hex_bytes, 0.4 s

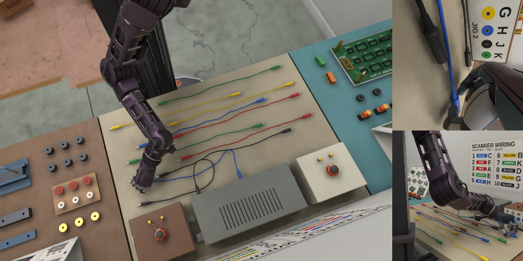R -255 960 176, -69 72 -7, 10 0 -100, 10, tips 15 23 90, 15 55 92, 6 37 60, -8 34 53, -18 34 47. Base. Camera 965, -5 93 36, 100 5 0

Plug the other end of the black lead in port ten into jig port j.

7EE8037E6800800800DF58008008008008008008007FF80D80180080D7FD7F281A800800800
